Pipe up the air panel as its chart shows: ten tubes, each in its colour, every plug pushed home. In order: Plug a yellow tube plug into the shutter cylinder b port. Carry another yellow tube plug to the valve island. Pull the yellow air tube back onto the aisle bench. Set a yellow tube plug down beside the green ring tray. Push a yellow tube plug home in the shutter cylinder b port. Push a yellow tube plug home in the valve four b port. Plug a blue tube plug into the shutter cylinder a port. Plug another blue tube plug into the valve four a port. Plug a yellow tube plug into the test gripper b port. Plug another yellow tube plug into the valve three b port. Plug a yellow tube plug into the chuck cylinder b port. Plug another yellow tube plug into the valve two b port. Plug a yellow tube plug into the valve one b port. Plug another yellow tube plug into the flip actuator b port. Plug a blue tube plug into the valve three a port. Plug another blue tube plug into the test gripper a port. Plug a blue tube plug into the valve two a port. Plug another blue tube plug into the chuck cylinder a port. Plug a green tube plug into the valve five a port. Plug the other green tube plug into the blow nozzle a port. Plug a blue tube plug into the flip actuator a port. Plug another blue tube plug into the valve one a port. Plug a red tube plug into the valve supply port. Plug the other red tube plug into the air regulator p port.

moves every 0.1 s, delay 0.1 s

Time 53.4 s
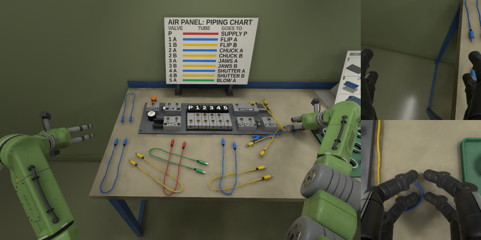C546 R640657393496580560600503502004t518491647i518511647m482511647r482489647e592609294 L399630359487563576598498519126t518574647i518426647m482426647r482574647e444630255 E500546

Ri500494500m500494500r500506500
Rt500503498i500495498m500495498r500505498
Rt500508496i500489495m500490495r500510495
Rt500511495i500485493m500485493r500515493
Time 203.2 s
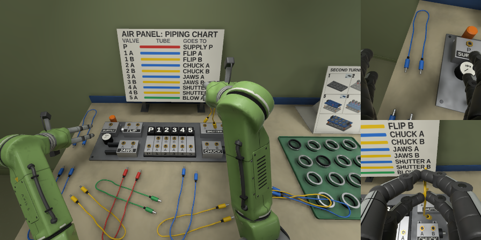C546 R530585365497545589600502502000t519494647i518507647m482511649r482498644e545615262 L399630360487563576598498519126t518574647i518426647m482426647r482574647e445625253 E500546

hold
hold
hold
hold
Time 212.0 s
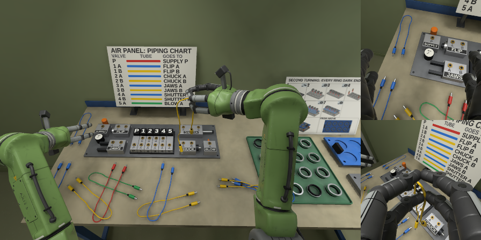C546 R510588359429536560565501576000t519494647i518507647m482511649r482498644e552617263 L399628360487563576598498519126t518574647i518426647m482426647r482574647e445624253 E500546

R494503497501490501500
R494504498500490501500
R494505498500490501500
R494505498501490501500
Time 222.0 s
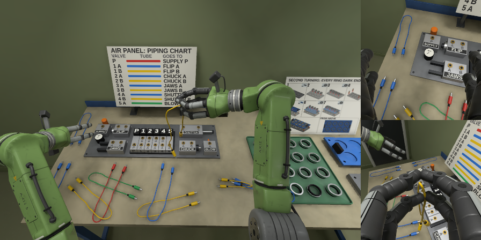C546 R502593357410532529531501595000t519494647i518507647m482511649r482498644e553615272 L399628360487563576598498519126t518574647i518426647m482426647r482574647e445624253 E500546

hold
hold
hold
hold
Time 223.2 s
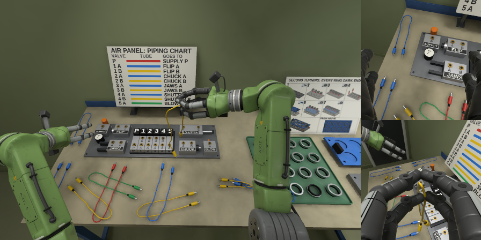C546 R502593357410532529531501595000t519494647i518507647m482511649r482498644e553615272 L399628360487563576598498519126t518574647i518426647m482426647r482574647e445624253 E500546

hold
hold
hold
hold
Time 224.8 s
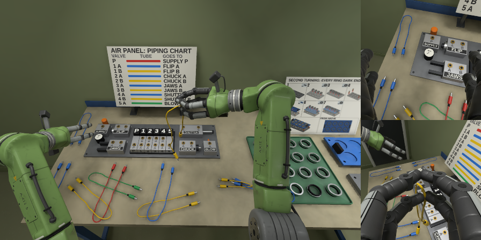C546 R502593357410532529531501595000t519494647i518507647m482511649r482498644e553615272 L399628360487563576598498519126t518574647i518426647m482426647r482574647e445624253 E500546

hold
hold
hold
hold
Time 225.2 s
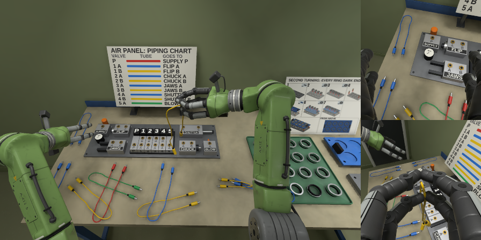C546 R502593357410532529531501595000t519494647i518507647m482511649r482498644e553615272 L399628360487563576598498519126t518574647i518426647m482426647r482574647e445624253 E500546

hold
hold
hold
hold
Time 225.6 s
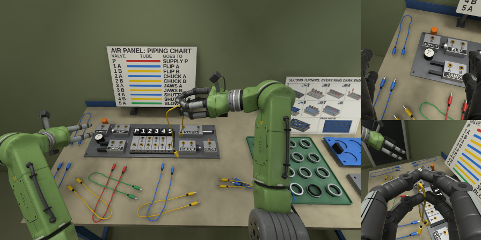C546 R502593357410532529531501595000t519494647i518507647m482511649r482498644e553615272 L399628360487563576598498519126t518574647i518426647m482426647r482574647e445624253 E500546

hold
hold
hold
hold
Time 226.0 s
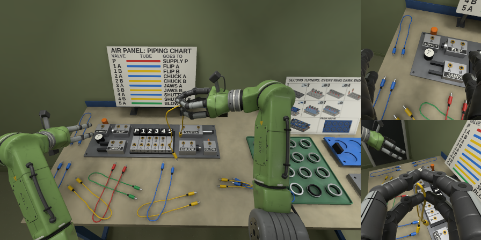C546 R502593357410532529531501595000t519494647i518507647m482511649r482498644e553615272 L399628360487563576598498519126t518574647i518426647m482426647r482574647e445624253 E500546

hold
hold
hold
hold
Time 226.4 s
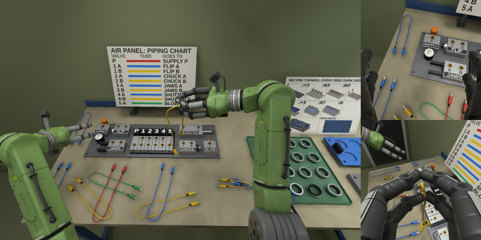C546 R502593357410532529531501595000t519494647i518507647m482511649r482498644e553615272 L399628360487563576598498519126t518574647i518426647m482426647r482574647e445624253 E500546

hold
hold
hold
hold
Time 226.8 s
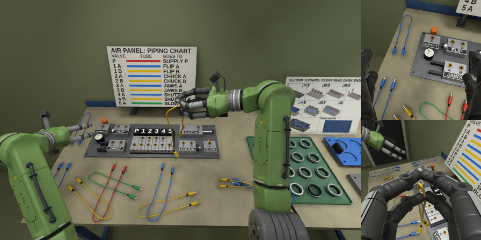C546 R502593357410532529531501595000t519494647i518507647m482511649r482498644e553615272 L399628360487563576598498519126t518574647i518426647m482426647r482574647e445624253 E500546

hold
hold
hold
hold
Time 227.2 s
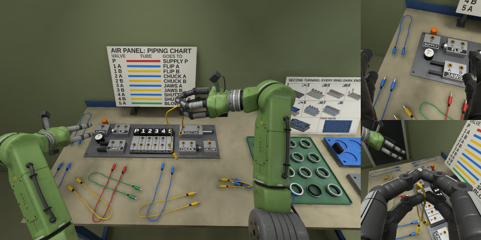C546 R502593357410532529531501595000t519494647i518507647m482511649r482498644e553615272 L399628360487563576598498519126t518574647i518426647m482426647r482574647e445624253 E500546

hold
hold
hold
hold
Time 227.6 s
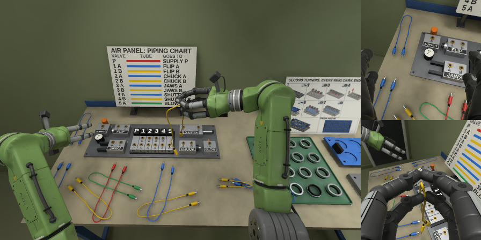C546 R502593357410532529531501595000t519494647i518507647m482511649r482498644e553615272 L399628360487563576598498519126t518574647i518426647m482426647r482574647e445624253 E500546

hold
hold
hold
hold
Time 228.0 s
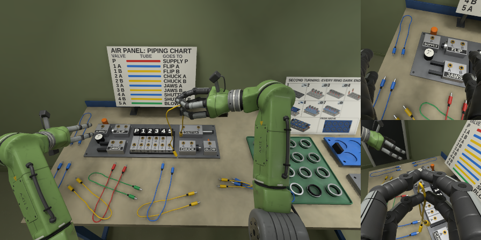C546 R502593357410532529531501595000t519494647i518507647m482511649r482498644e553615272 L399628360487563576598498519126t518574647i518426647m482426647r482574647e445624253 E500546

hold
hold
hold
hold
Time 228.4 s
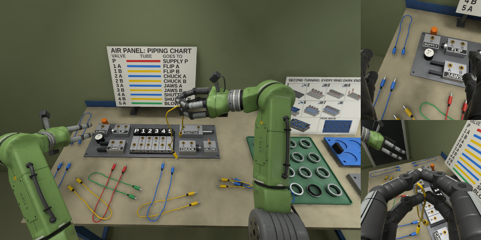C546 R502593357410532529531501595000t519494647i518507647m482511649r482498644e553615272 L399628360487563576598498519126t518574647i518426647m482426647r482574647e445624253 E500546

hold
hold
hold
hold
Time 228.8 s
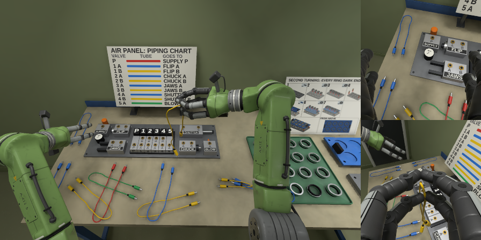C546 R502593357410532529531501595000t519494647i518507647m482511649r482498644e553615272 L399628360487563576598498519126t518574647i518426647m482426647r482574647e445624253 E500546

hold
hold
hold
hold
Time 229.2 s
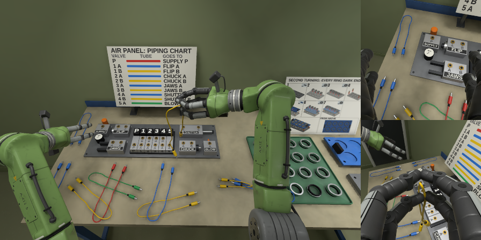C546 R502593357410532529531501595000t519494647i518507647m482511649r482498644e553615272 L399628360487563576598498519126t518574647i518426647m482426647r482574647e445624253 E500546

hold
hold
hold
hold
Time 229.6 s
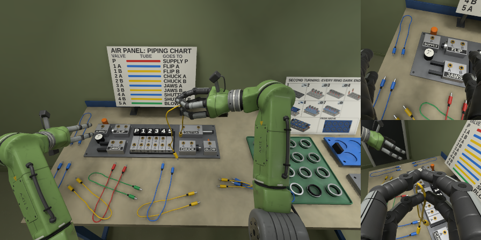C546 R502593357410532529531501595000t519494647i518507647m482511649r482498644e553615272 L399628360487563576598498519126t518574647i518426647m482426647r482574647e445624253 E500546

hold
hold
hold
hold
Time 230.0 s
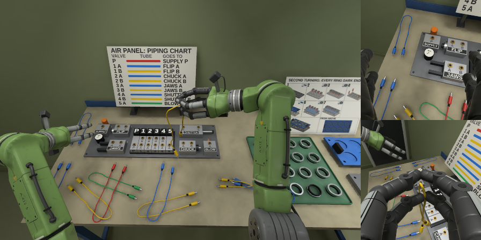C546 R502593357410532529531501595000t519494647i518507647m482511649r482498644e553615272 L399628360487563576598498519126t518574647i518426647m482426647r482574647e445624253 E500546

hold
hold
hold
hold
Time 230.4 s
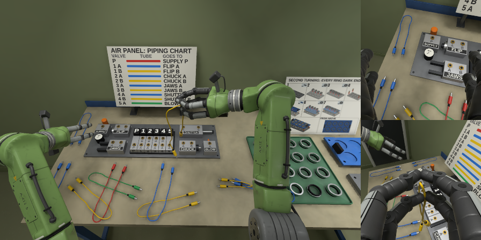C546 R502593357410532529531501595000t519494647i518507647m482511649r482498644e553615272 L399628360487563576598498519126t518574647i518426647m482426647r482574647e445624253 E500546

hold
hold
hold
hold
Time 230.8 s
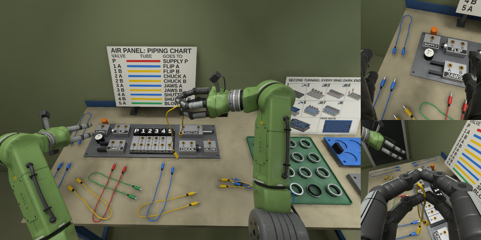C546 R502593357410532529531501595000t519494647i518507647m482511649r482498644e553615272 L399628360487563576598498519126t518574647i518426647m482426647r482574647e445624253 E500546

hold
hold
hold
hold
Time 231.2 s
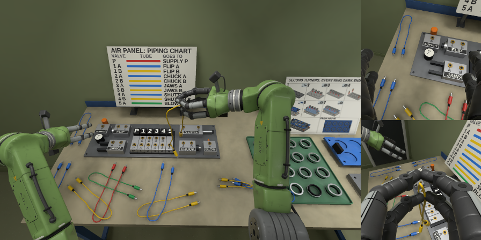C546 R502593357410532529531501595000t519494647i518507647m482511649r482498644e553615272 L399628360487563576598498519126t518574647i518426647m482426647r482574647e445624253 E500546

hold
hold
hold
hold
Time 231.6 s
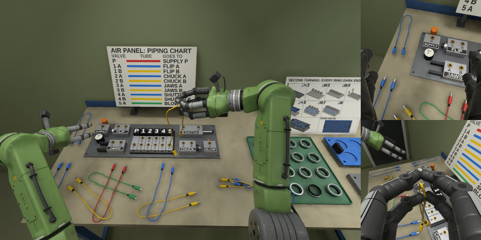C546 R502593357410532529531501595000t519494647i518507647m482511649r482498644e553615272 L399628360487563576598498519126t518574647i518426647m482426647r482574647e445624253 E500546

hold
hold
hold
hold
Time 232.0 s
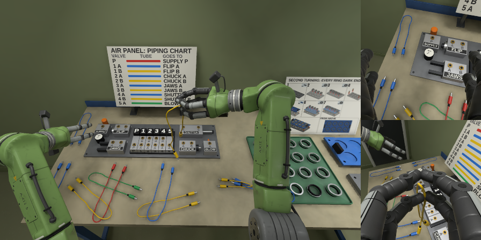C546 R502593357410532529531501595000t519494647i518507647m482511649r482498644e553615272 L399628360487563576598498519126t518574647i518426647m482426647r482574647e445624253 E500546

hold
hold
hold
hold
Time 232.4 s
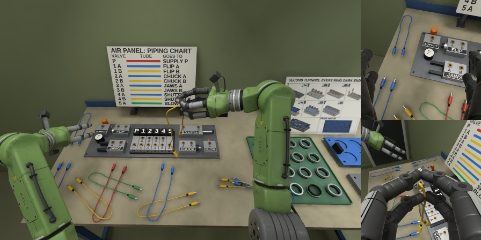C546 R502593357410532529531501595000t519494647i518507647m482511649r482498644e553615272 L399628360487563576598498519126t518574647i518426647m482426647r482574647e445624253 E500546

hold
hold
hold
hold
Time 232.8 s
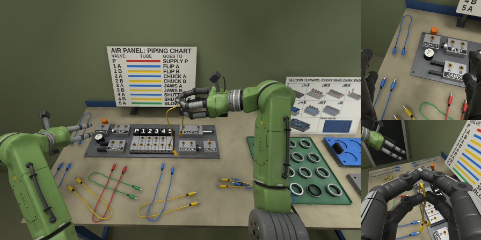C546 R502593357410532529531501595000t519494647i518507647m482511649r482498644e553615272 L399628360487563576598498519126t518574647i518426647m482426647r482574647e445624253 E500546

hold
hold
hold
hold
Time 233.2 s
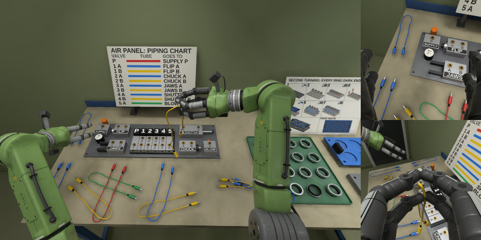C546 R502593357410532529531501595000t519494647i518507647m482511649r482498644e553615272 L399628360487563576598498519126t518574647i518426647m482426647r482574647e445624253 E500546

hold
hold
hold
hold
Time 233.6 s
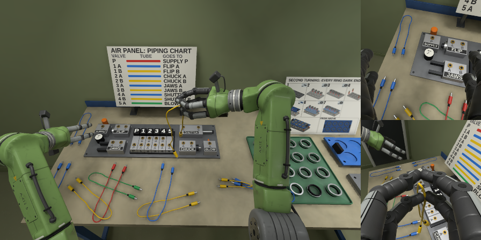C546 R502593357410532529531501595000t519494647i518507647m482511649r482498644e553615272 L399628360487563576598498519126t518574647i518426647m482426647r482574647e445624253 E500546

hold
hold
hold
hold
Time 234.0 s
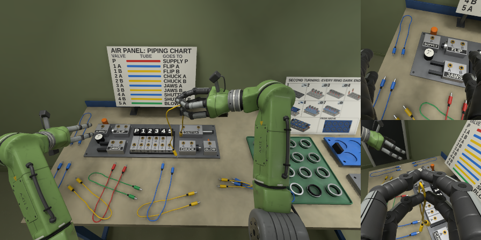C546 R502593357410532529531501595000t519494647i518507647m482511649r482498644e553615272 L399628360487563576598498519126t518574647i518426647m482426647r482574647e445624253 E500546

hold
hold
hold
hold
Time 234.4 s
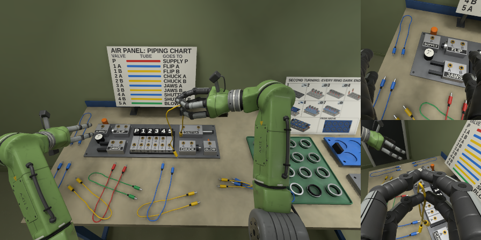C546 R502593357410532529531501595000t519494647i518507647m482511649r482498644e553615272 L399628360487563576598498519126t518574647i518426647m482426647r482574647e445624253 E500546

hold
hold
hold
hold
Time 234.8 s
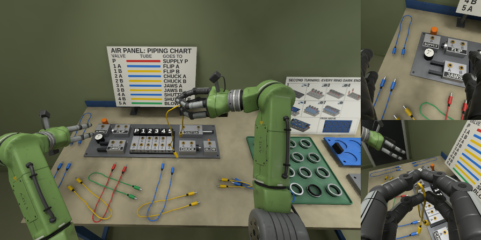C546 R502593357410532529531501595000t519494647i518507647m482511649r482498644e553615272 L399628360487563576598498519126t518574647i518426647m482426647r482574647e445624253 E500546

hold
hold
hold
hold
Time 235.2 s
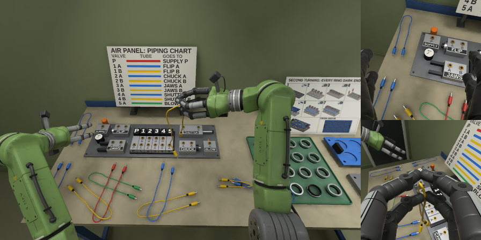C546 R502593357410532529531501595000t519494647i518507647m482511649r482498644e553615272 L399628360487563576598498519126t518574647i518426647m482426647r482574647e445624253 E500546

hold
hold
hold
hold
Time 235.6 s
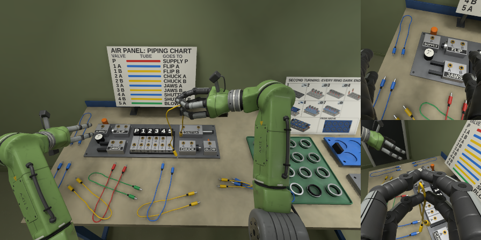C546 R502593357410532529531501595000t519494647i518507647m482511649r482498644e553615272 L399628360487563576598498519126t518574647i518426647m482426647r482574647e445624253 E500546

hold
hold
hold
hold
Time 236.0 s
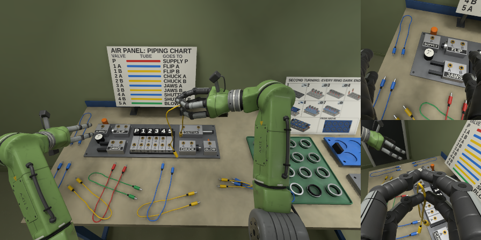C546 R502593357410532529531501595000t519494647i518507647m482511649r482498644e553615272 L399628360487563576598498519126t518574647i518426647m482426647r482574647e445624253 E500546

hold
B500495500
B499482500
B499468500
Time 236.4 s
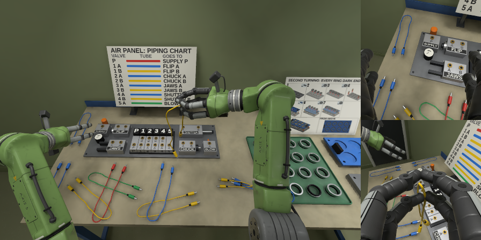C546 R502593357410532529531501595000t519494647i518507647m482511649r482498644e554615272 L399629360487563576598498519126t518574647i518426647m482426647r482574647e446624253 E500546

B499462500
B499466500
B499479500
hold
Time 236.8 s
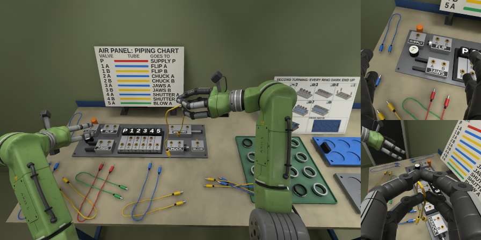C546 R502594357410531530532501595000t519494647i518507647m482511649r482498644e550615272 L399627360486563576598499519126t518574647i518426647m482426647r482574647e442624253 E500546

hold
hold
hold
hold
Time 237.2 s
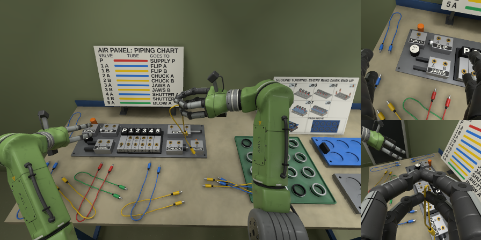C546 R502593357410533529531501595000t519494647i518507647m482511649r482498644e555615272 L399629360487564576598497519126t518574647i518426647m482426647r482574647e447624253 E500546

hold
hold
hold
hold
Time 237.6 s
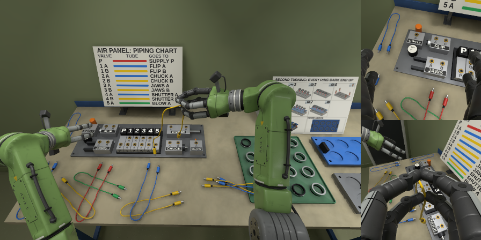C546 R502593357410532529531501595000t519494647i518507647m482511649r482498644e552615272 L399628360486563576598499519126t518574647i518426647m482426647r482574647e444624253 E500546

hold
hold
hold
hold
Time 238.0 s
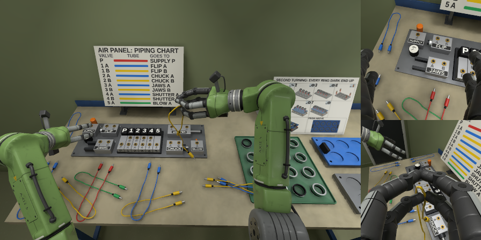C546 R502593357410532529531501595000t519494647i518507647m482511649r482498644e554615272 L399629360487563576598498519126t518574647i518426647m482426647r482574647e446624253 E500546

hold
hold
hold
hold
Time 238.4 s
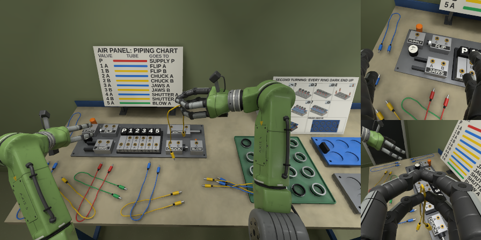C546 R502593357410532529531501595000t519494647i518507647m482511649r482498644e553615272 L399628360487563576598498519126t518574647i518426647m482426647r482574647e445624253 E500546

hold
hold
hold
hold
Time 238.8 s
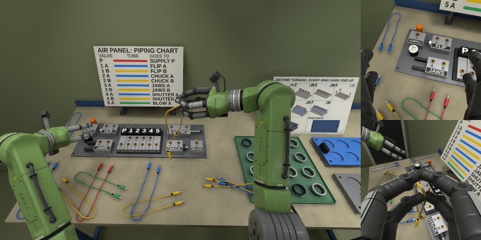C546 R502593357410532529531501595000t519494647i518507647m482511649r482498644e554615272 L399628360487563576598498519126t518574647i518426647m482426647r482574647e445624253 E500546

R501501499 L504499501499502502500t500494500i500506500m500506500r500494500
R500504499e500505502 L507499504498505504500t500489500i500511500m500511500r500489500e500499502
R500505500 L511499507497509507500t500489500i500511500m500511500r500489500
R500504500 L514500509496511509500t500491500i500511500m500511500r500489500
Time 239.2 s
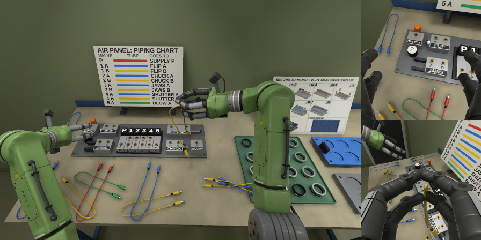C546 R502594357410532529531501595000t519494647i518507647m482511649r482498644e553616272 L401628361488564576599502514115t518565647i518435647m482435647r482565647e445623254 E500546

R500504500e500505502 L516499510496512510500t500494500i500511500m500511500r500489500e499498505
R500505499 L517500510496513510500t500495500i500511500m500511500r500489500
R501504499 L517499510496514511500t500495500i500511500m500511500r500489500
R501505499 L517499510496514511500t500493500i500511500m500511500r500489500
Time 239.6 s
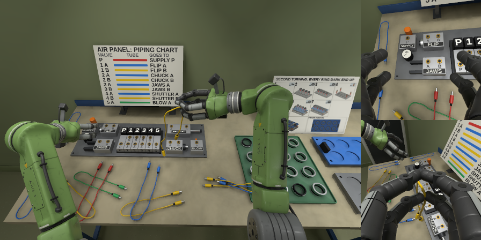C546 R502596357410532529531501595000t519494647i518507647m482511649r482498644e553618273 L408628365491567574598517496093t518557647i518448647m482448647r482552647e445622256 E500546

R501505500 L517499509496513510500t500492500i500511500m500511500r500489500
R500504500 L517500508496513510500t500492500i500511500m500511500r500489500
R500504499 L517500508496514510500t500491500i500512500m500512500r500488500
R500505499 L516500508496514510500t500491500i500512500m500512500r500488500
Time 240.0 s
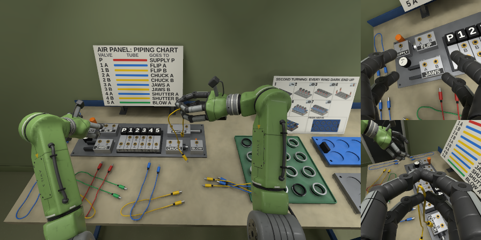C546 R502598358410532529531501595000t519494647i518507647m482511649r482498644e553619272 L417629369495571570590533473067t518546647i518463647m482463647r482537647e444621261 E500546

R501505499 L516500507497514510500t500491500i500512500m500512500r500488500
R500504500 L516500507497514510500t500490500i500507500m500507500r500493500
R500504500 L516501506497514510500t500488500i500506500m500506500r500494500
R500504499 L516500506497514509500t500488500i500504500m500504500r500496500
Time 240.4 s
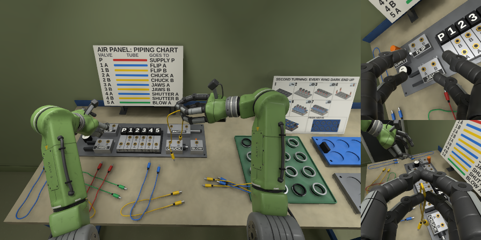C546 R502600358410532529531501595000t519494647i518507647m482511649r482498644e553619272 L423630372498574568579543456046t518535647i518473647m482473647r482527647e445621264 E500546

R501505499 L516501504497514509500t500497499i500507499m500507499r500493499
R501505499 L516500504497515509500t500489496i500519494m500519494r500481494
R500505500 L515501503497515510500t500498499i500502499m500502499r500498499
R500504500 L515501503498514510500t500491498i500508497m500508497r500492497
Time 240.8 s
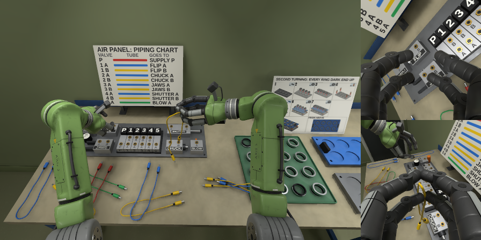C546 R502603358410532529531501595000t519494647i518507647m482511649r482498644e553620271 L430631373502577564562550439021t518523645i518486644m482486644r482514644e445620267 E500546

R500504500 L515501503498514509500t500501502i500491503m500491503r500510503
R500505499 L515501502497515509500
R500505499 L514501501497515509500i500492502m500492502r500508502
R500505499 L514501501498515509500
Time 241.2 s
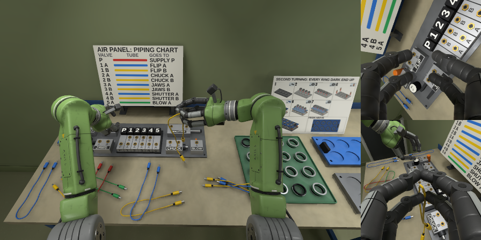C546 R502605359410532529531501595000t519494647i518507647m482511649r482498644e553621271 L436633374504579561540555426027t518522646i518479646m482479646r482521646e446619269 E500546

R500505500 L514501500498515509500
R500505500 L514501500498515509500
R500504500 L514502499498515508500
R500504499 L514502499498515508500
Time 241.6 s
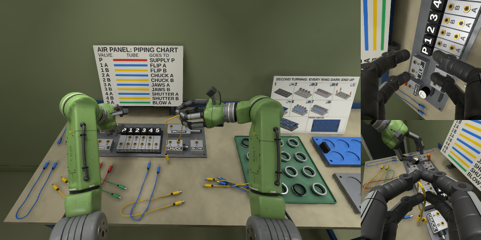C546 R501607359410532529531501595000t519494647i518507647m482511649r482498644e553622270 L441634374506582557515556419030t518523647i518477646m482477646r482523646e447619271 E500546

R500504499 L514502498499515508500
R501505499 L514502498499515508500
R501504500 L513503496498515508500
R500504500 L512503495498515508500
